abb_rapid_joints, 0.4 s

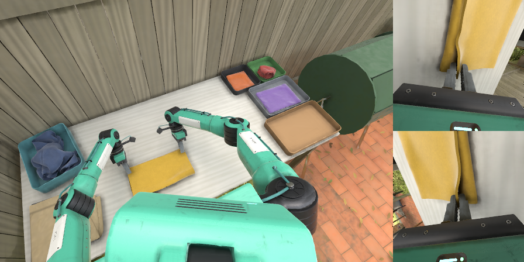R joints 57 17 -82 47 89 -95 -60, 579 -175 30, -57 7 -82, 82 0 -58, 5. L joints 52 8 -63 40 71 -102 -61, 590 123 30, -57 -7 -82, -82 0 57, 11. Torso joints 804. Base. Camera 79 4 1067, 47 -25 -85, -44 -90 2
T_ROB_R: MoveAbsJ [56.9,17.4,-82.0,46.7,88.8,-95.4,-60.3], vmax, fine, tool0;
T_ROB_R: g_MoveTo 5.0;
T_ROB_L: MoveAbsJ [51.9,8.1,-63.3,39.5,70.6,-101.8,-61.4], vmax, fine, tool0;
T_ROB_L: g_MoveTo 10.6;
Set_torso [804.1];
Set_base [0.0,0.0,0.0];

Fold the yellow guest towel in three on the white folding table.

T_ROB_R: MoveAbsJ [57.9,18.6,-83.4,49.1,90.6,-95.3,-59.0], vmax, fine, tool0;
T_ROB_R: g_MoveTo 24.3;
T_ROB_L: MoveAbsJ [51.9,9.0,-63.0,41.6,70.9,-102.9,-60.2], vmax, fine, tool0;
T_ROB_L: g_MoveTo 23.9;
Set_base [0.0,0.1,0.0];
